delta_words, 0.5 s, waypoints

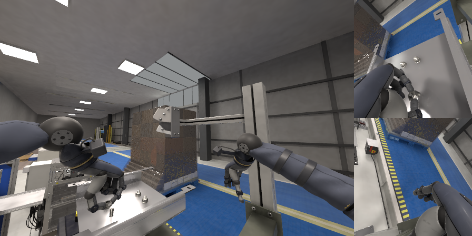R 228 231 510, 0 100 0, 0 0 100, 96, tips 15 -12 123, 21 106 124, 4 106 125, -13 107 122, -28 104 102. L -186 196 342, 1 100 0, -44 0 -90, 6, tips 18 -32 107, 18 -60 108, 6 -44 63, -10 -42 56, -22 -41 51. Camera 1626, 0 -13 99, 100 0 0

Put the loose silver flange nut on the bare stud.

R right 0 L left 3 down 4 away 19 ccw 15 close 6t500495497i502508496m500499499r500500500l500499500
